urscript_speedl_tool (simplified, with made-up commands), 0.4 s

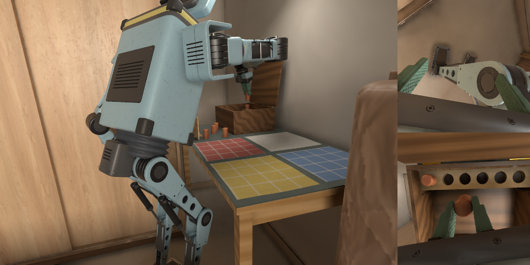R 286 92 1267, 25 96 11, 42 0 -91, 26. L -284 610 1112, 48 87 -10, 72 -46 -51, 110. Base. Camera 1073, -1 24 97, 100 6 0

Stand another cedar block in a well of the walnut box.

right: speedl(in_tool([0.076, -0.080, 0.082, -0.13, -0.01, 0.42]), a=5)
right: rq_move(217)
left: speedl(in_tool([0.000, 0.000, 0.000, 0.00, 0.00, 0.00]), a=5)
left: rq_move(0)
set_base([0.000, 0.000, 0.000])
